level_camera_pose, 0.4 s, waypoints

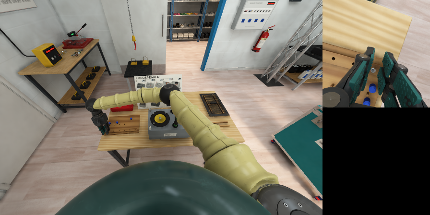R -417 715 410, 3 98 -22, -100 1 -9, 18. Base. Head -5 48. Camera 775, 0 74 67, 100 0 0
R396679352503598478400501491018 B500500500 E500500

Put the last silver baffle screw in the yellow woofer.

R396684353503598478400501491018
